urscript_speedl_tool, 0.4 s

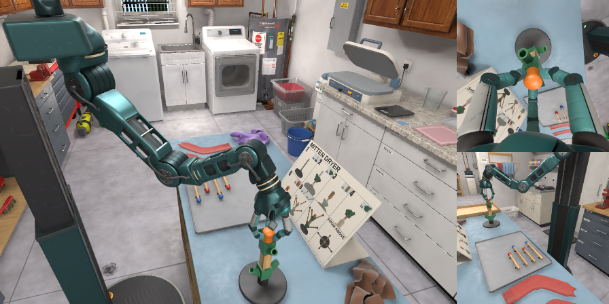R 118 594 545, 0 100 0, -79 0 61, 28, tips 0 -22 152, 19 11 152, -20 12 152. Base. Camera 834, 0 52 85, 100 -1 0

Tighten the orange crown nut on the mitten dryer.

speedl(in_tool([0.001, 0.000, 0.006, -0.01, 0.01, 0.58]), a=5)
rq_move(233)
set_thumb([0.000, 0.011, -0.007])
set_index([-0.012, -0.008, -0.011])
set_middle([0.013, -0.008, -0.008])
set_base([0.000, 0.000, 0.000])
